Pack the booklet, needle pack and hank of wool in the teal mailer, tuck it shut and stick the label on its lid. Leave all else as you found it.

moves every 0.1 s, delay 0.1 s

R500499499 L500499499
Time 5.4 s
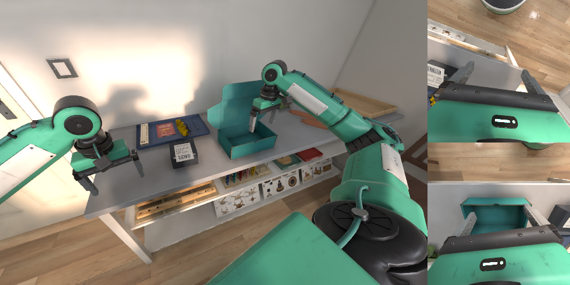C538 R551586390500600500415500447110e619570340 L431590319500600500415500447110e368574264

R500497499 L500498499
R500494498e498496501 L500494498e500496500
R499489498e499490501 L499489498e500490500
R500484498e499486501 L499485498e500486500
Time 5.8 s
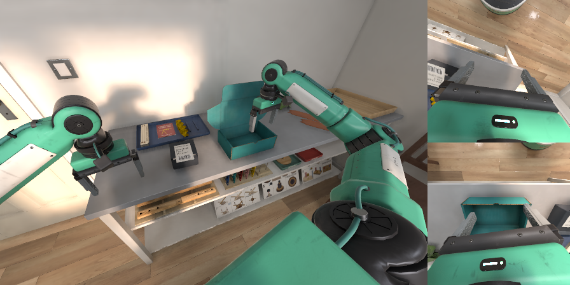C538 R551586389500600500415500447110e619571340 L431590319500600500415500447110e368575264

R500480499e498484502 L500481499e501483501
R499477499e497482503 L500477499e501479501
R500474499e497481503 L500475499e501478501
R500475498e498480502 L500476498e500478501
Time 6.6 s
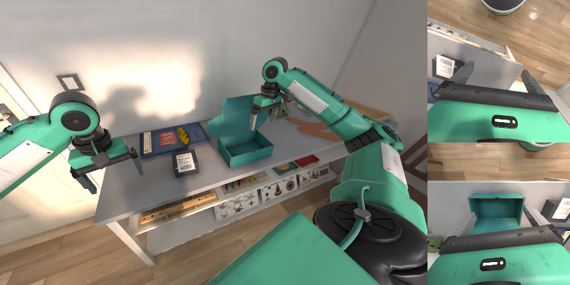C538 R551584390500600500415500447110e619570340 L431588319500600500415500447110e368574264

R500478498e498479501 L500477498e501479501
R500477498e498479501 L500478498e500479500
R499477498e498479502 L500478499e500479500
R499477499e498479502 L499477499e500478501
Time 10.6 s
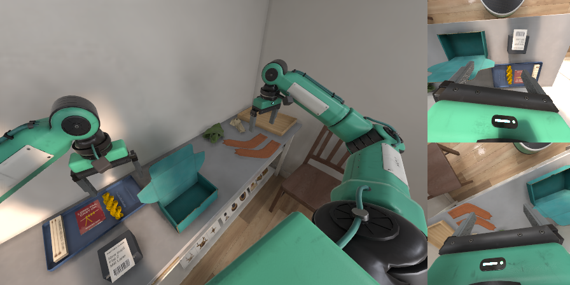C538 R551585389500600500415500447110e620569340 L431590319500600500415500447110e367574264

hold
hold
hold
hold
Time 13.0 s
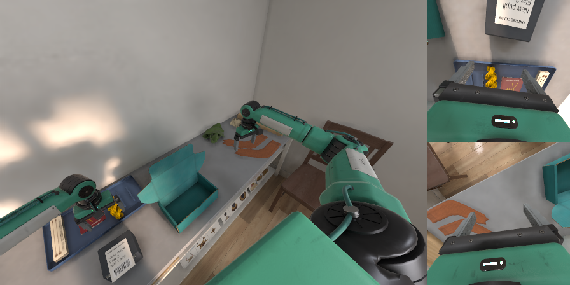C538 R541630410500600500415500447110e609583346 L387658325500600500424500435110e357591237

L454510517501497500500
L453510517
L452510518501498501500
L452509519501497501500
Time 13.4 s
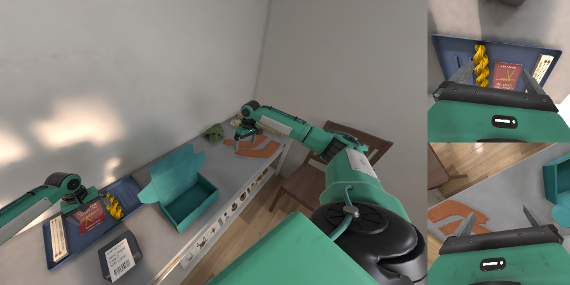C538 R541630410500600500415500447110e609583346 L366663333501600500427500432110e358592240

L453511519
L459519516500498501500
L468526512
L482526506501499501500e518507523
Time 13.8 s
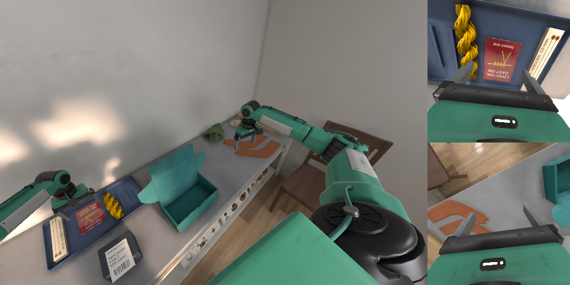C538 R541630410500600500415500447110e609583345 L347671340500600499429500429110e364593250

L493521502
L499510500
hold
L501499499
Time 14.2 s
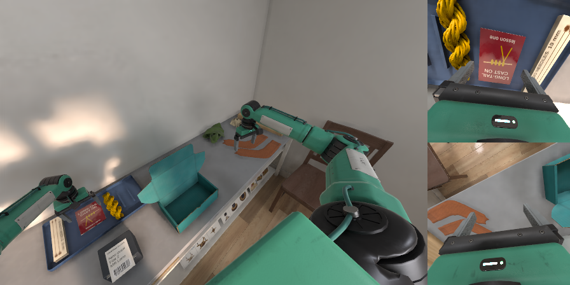C538 R541630410500600500415500447110e609583345 L343678342500600500430500429110e369596255

hold
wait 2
R500498498
R500497497 L501498497
hold
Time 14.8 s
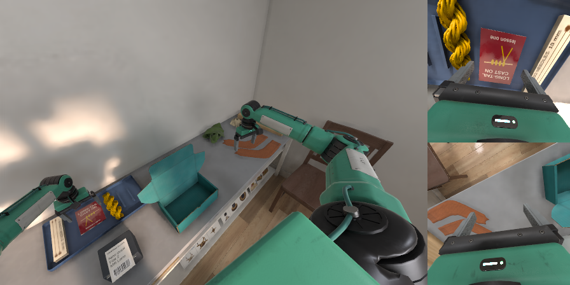C538 R541630410500600500415500447110e609583345 L343678342500600500430500429110e369596255

L500499498
hold
hold
L500509499500500499500
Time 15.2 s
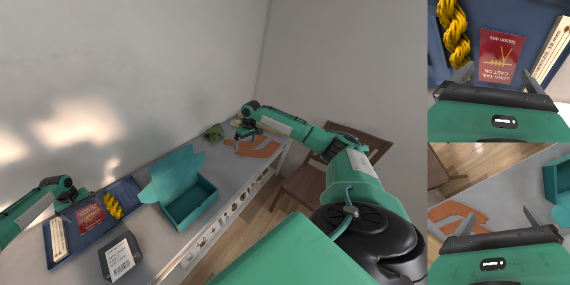C538 R541630409500600500415500447110e609583345 L343678341500600500430500429110e369596255

L500519500
L500519499
L500514499
L500512498
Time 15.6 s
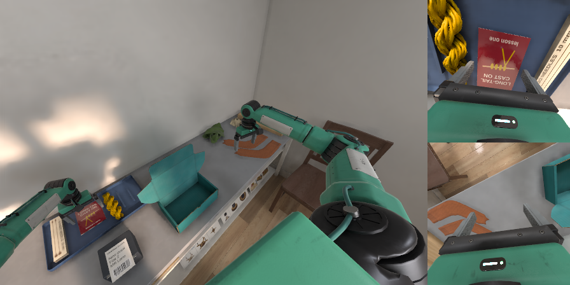C538 R541630409500600500415500447110e609583345 L343686342501600500430500429110e373599258

L500509498
L500505498
hold
hold
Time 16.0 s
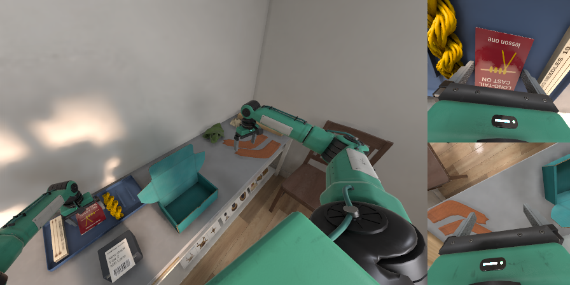C538 R541630409500600500415500447110e609583345 L343689342500600500430500429110e376601260

R499499499 L500500498500500500489
hold
hold
hold
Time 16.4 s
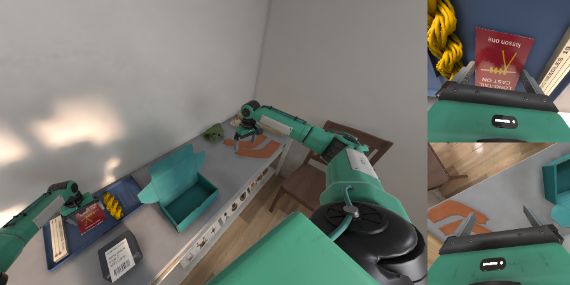C538 R541630410500600500415500447110e609583345 L343689342500600500430500429104e376601261

L501498498
L501488498
L500476498500501500496
L498466498500502500500
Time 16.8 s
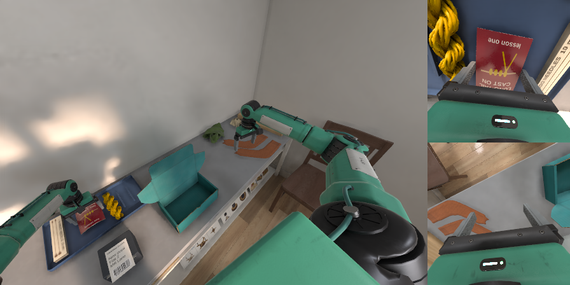C538 R541630409500600500415500447110e609583345 L343686342500600500429500429101e375600259

L500461497500503500500
L505456495500507499500e482480488
L511457492500512499500e481479484
L526471483500514500500e481488477
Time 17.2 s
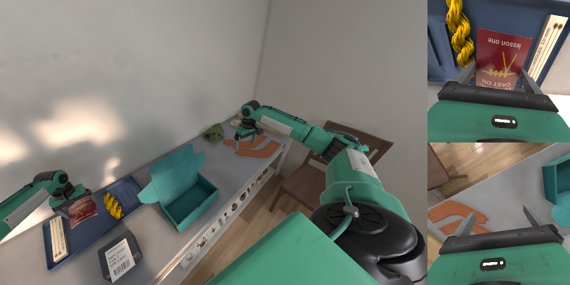C538 R541630409500600500415500447110e609583345 L345668341500600500424500436101e366593253

L541486474500514500500
L546492469500514499500
L547494469500514499500
L547496471499513499500
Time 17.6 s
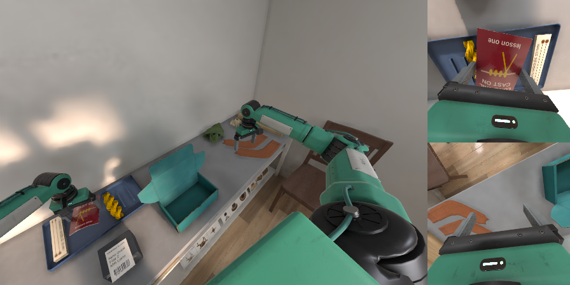C538 R541630409500600500415500447110e609583345 L362662330499600501412500453101e357590239

L546496473499513499500e494498486
L546496472500513499500
L546496470500513499500
L547496469499514499500
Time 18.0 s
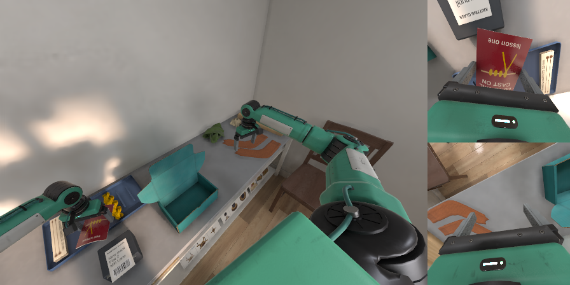C538 R541630410500600500415500447110e609583345 L382660318500600501404500472101e354589231

L547496470499514500500
L548497474500514500500
L549497479500514499500e504504508
L550497486499515499500e507504518
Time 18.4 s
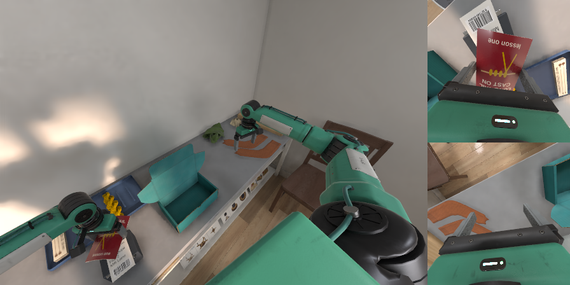C538 R541630410500600500415500447110e609583346 L403658307499600501400500493101e354591228

L552497493499517499500e512506527
L553498505500517500500e518508537
L551498516500516500500e524508545
L547498525499515499500e528506547
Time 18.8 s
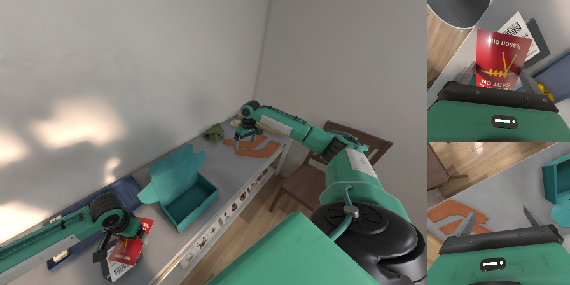C538 R541630410500600500415500447110e609583346 L426657307500600500402500518101e359593240

L543499533500515499500e531503547
L539500537501514500500
L536501539501513500500
L536500539500513500500
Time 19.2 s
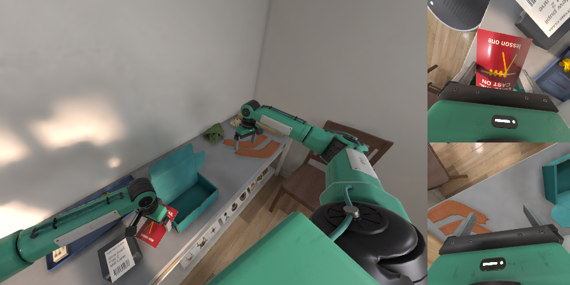C538 R541630409500600500415500447110e609583345 L445658322500600499408500540101e372595260

L537498539500513500500
L536498538501513499500
L534500538501513499500e541495531
L533500538501513500500e544493530
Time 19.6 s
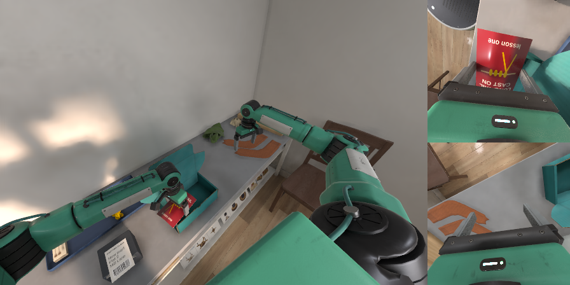C538 R541630409500600500415500447110e608583345 L461658339500600499418501557101e389595276

L531500536501512500500e544494526
L518503529501508500500
L503506520501504500500
L497504509
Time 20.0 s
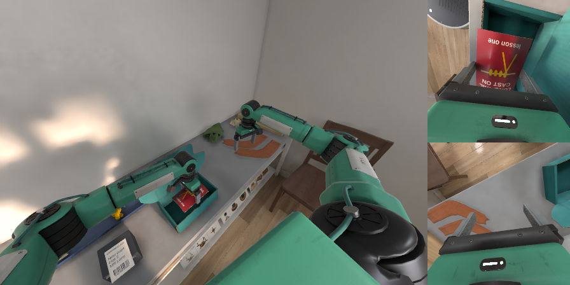C538 R541630409500600500415500447110e608583345 L471659354500600499428501569101e406593287

L497501501
L499499499501500500500
hold
L499500499
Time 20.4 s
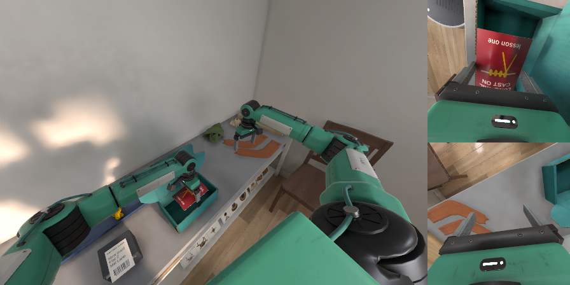C538 R541630409500600500415500447110e608583345 L471660356500600499428500570101e408593288

L496508501
L494517503501500500500
L494526504
L494533504
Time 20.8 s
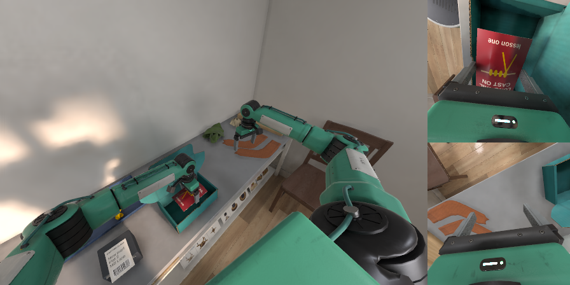C538 R541630409500600500415500447110e608583345 L469666357500600500429500570101e409595287

L496537502
L497536501
L498528500
L499520499e510507500
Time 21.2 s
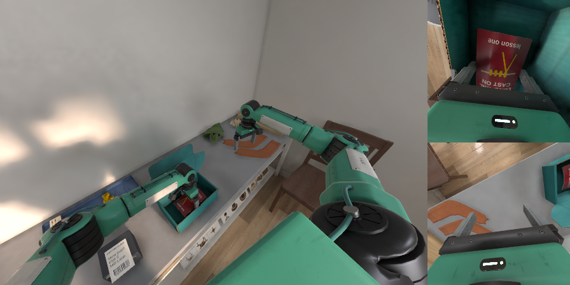C538 R541630409500600500415500447110e608583345 L468682359500600500428500570101e414603286

L500515498
L500510498
L500505498
hold
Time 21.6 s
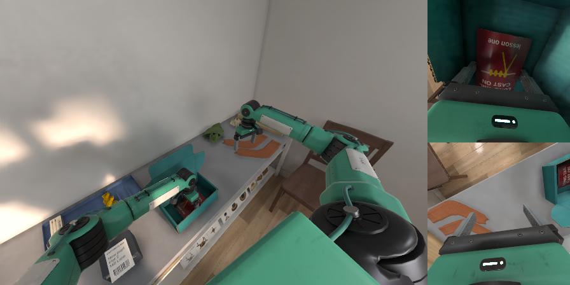C538 R541630409500600500415500447110e608583345 L468689359500600500428500570101e417605285

hold
L499498499
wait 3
L499499499
hold
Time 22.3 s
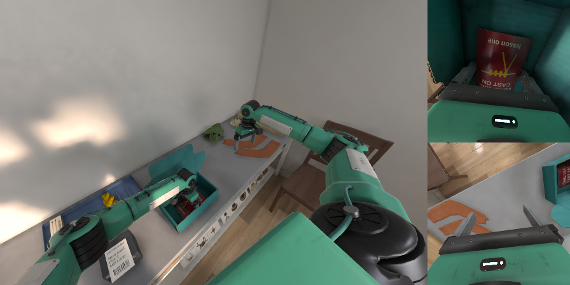C538 R541630409500600500415500447110e608583345 L468689359500600500428500570101e417606285

hold
hold
L500498498500500500509
hold
hold
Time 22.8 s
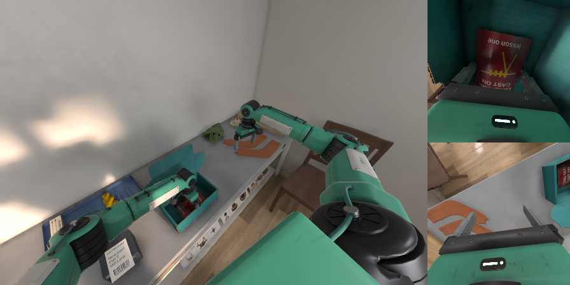C538 R541630409500600500415500447110e608583345 L467689359500600500428500570105e417606285

L499499499
L500493499
L501482498
L502468496
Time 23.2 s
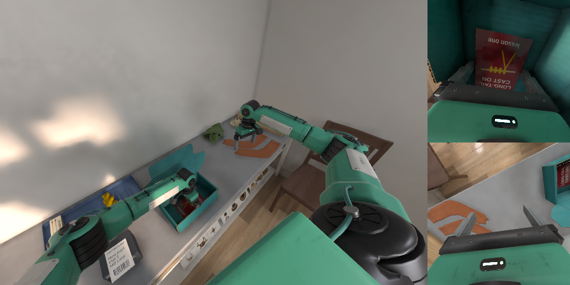C538 R541630409500600500415500447110e608583345 L467688359500600500428500570110e416605285

L502455494
L495452487500497500500e476479501
L483459476500492500500e464482492
L472472465499488500500e457491482
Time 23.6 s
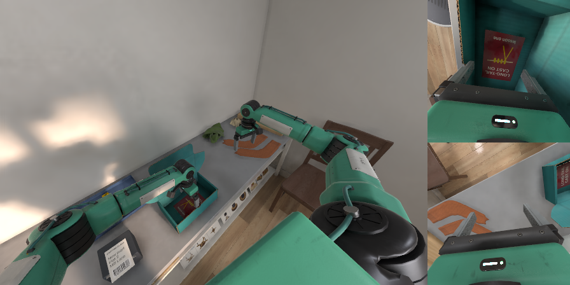C538 R541630409500600500415500447110e608583345 L467670356500600501427499569110e408598286

L466484459499486499500e455498475
L463492457500485499500
L461495456499484500500
L461496456499484500500
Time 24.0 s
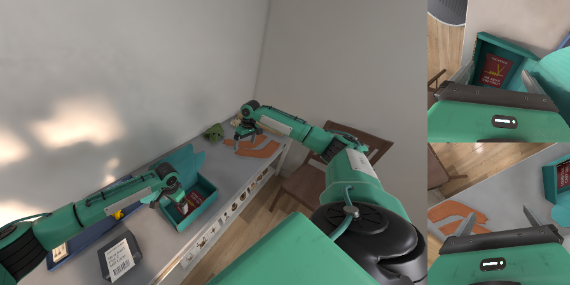C538 R541630409500600500415500447110e609583345 L454662340500600501415499552110e387596274

L460497458499484500500
L458498462499484500500e465497461
L454498465499483500500e467495459
L452499470499483500500e470495458
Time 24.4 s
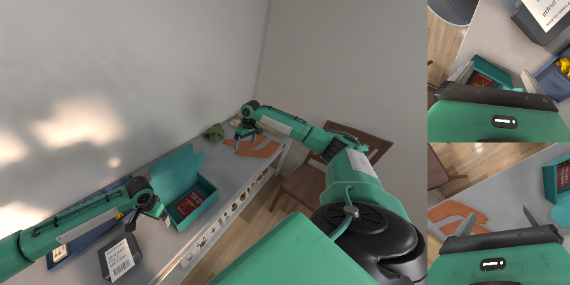C538 R541630409500600500415500447110e609583345 L436660322500600501405500530110e370596257

L450500476499483500500
L447500482500483500500
L445501488500483500500
L444502493500484500500
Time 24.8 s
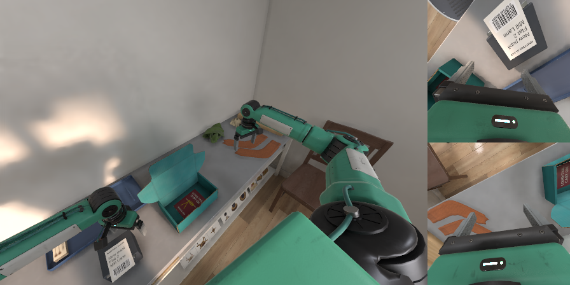C538 R541630410500600500415500447110e609583346 L414660312500600501400500504110e358593238

L446503499500484500500
L446503501500484500500e492492483
L445503501500485500500
L444502501500485500500
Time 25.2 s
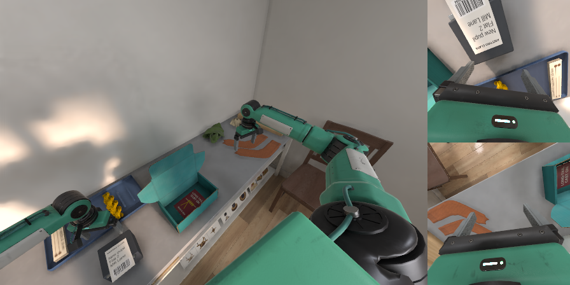C538 R541630410500600500415500447110e609583346 L390661311500600500402500479110e353590226

L444502500500484501500
L443502499500484501500
L444502499500485500500
L444502499500485500500e499496500
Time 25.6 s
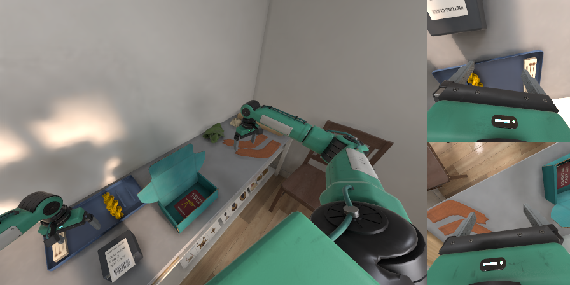C538 R541629410500600500415500447110e609583346 L365663312500600500410500456110e351589221

L443502501501484501500e500496505
L446506502501485501500
L451515501500487500500
L465522500500491501500
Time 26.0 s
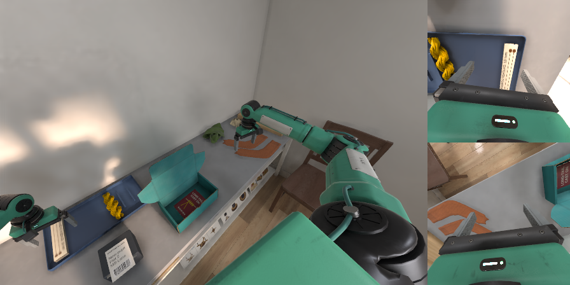C538 R541630410500600500415500447110e609583346 L340665312501600500423501436110e351588222

L483524500500495501500
L496518499
L500508499
hold
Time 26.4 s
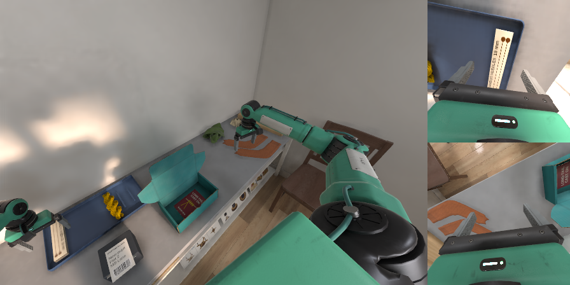C538 R541630410500600500415500447110e609583345 L330675312501600500429500429110e354593226

hold
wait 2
L501499499
L502499500
hold
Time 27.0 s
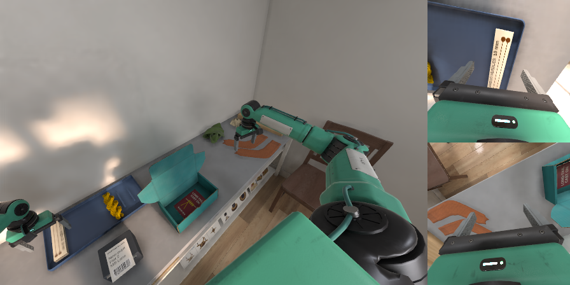C538 R541630410500600500415500447110e609583346 L330675312500600500429500429110e354593226

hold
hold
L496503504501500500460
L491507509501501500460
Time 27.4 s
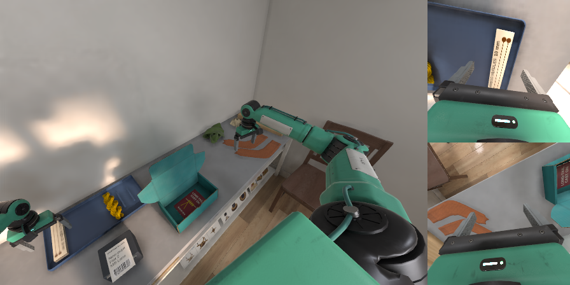C538 R541630410500600500415500447110e609583346 L330675313500600500429500429110e354593226

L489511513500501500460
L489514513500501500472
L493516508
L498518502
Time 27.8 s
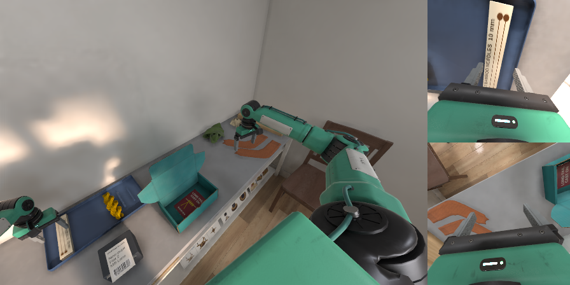C538 R541630410500600500415500447110e609583345 L325681318501600500428501431070e358596235

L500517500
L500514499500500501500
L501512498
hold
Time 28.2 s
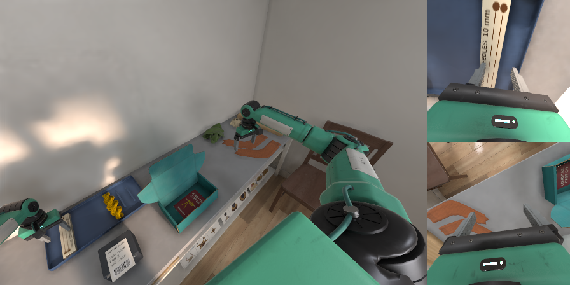C538 R541630410500600500415500447110e608583346 L324685320500600501428501431058e360599239

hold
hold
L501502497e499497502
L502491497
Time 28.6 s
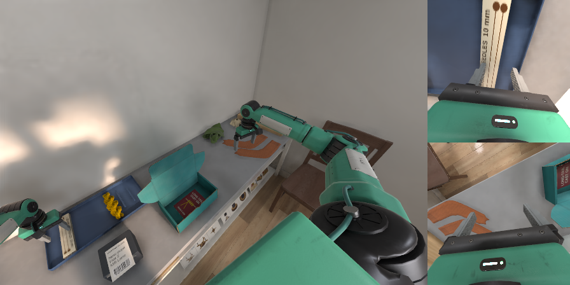C538 R541630410500600500415500447110e608583346 L324685320501600502428502431058e360599239

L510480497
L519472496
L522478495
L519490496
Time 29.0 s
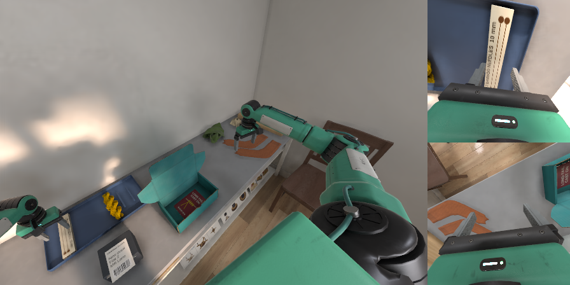C538 R541630409500600500415500447110e609583345 L330677318500600500428500431059e357594233

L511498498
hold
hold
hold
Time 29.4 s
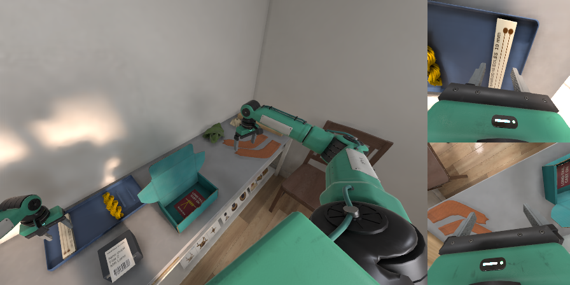C538 R541630410500600500415500447110e609583345 L334676318500600500428500431059e356594230

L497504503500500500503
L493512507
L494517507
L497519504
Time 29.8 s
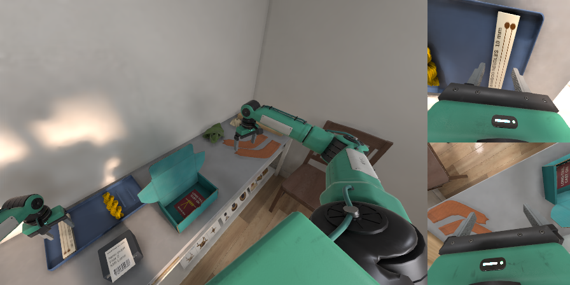C538 R541630410500600500415500447110e609583346 L332680320500600500428500431062e357595234

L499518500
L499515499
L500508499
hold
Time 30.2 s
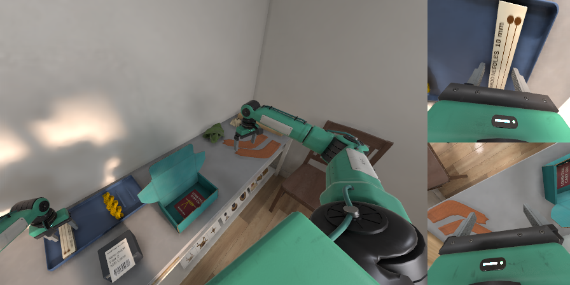C538 R541630410500600500415500447110e609583346 L332687321500600500428500431062e361599238

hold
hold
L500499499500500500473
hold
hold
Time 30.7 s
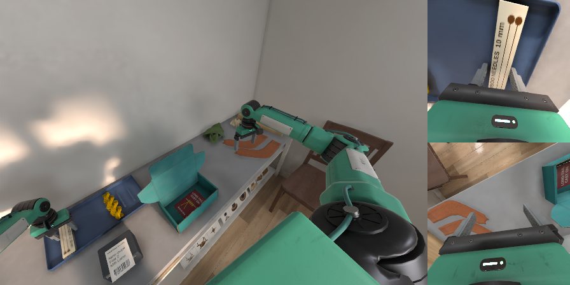C538 R541630410500600500415500447110e609583345 L332688321500600500428500431042e361600238

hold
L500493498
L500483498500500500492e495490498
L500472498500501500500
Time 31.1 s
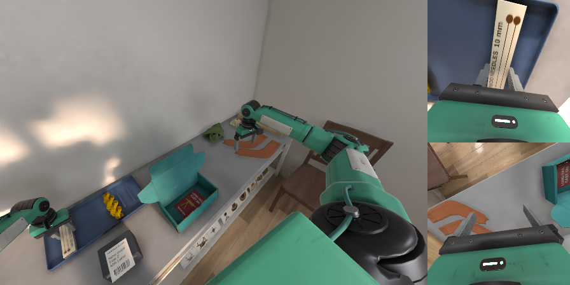C538 R541630409500600500415500447110e609583345 L332686321500600500428500431041e361599238

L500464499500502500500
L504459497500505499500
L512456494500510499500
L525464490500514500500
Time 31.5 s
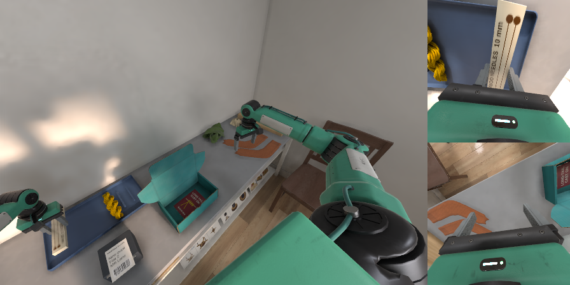C538 R541630409500600500415500447110e609583345 L333670320500600500424500435041e356592233

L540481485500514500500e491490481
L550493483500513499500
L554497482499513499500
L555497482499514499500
